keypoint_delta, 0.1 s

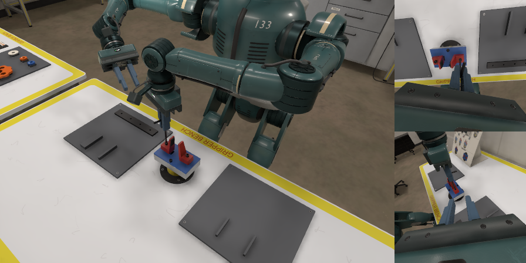R -188 439 670, 44 50 -74, -86 0 -51, 25. L -78 489 549, 0 100 0, -58 0 81, 4. Base. Camera 1459, 2 68 73, 100 -3 0

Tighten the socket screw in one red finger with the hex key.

R500500500 L500497500503500496498500504
